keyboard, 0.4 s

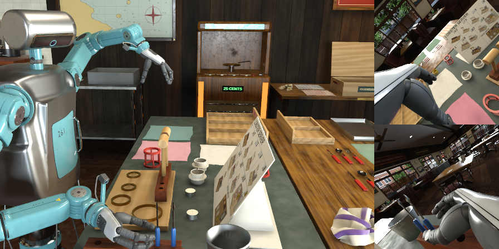R -91 511 762, 96 26 8, 8 0 -100, 39, tips 15 18 125, 21 72 125, 4 72 125. L -131 247 1484, 0 100 0, -99 0 16, 96, tips 15 12 123, 21 -106 124, 4 -106 125. Base. Camera 601, 0 28 96, 100 -1 0

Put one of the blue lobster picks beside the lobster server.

R> d14 f3 w2 x9 thumb 0 4 -1 middle 0 -1 0
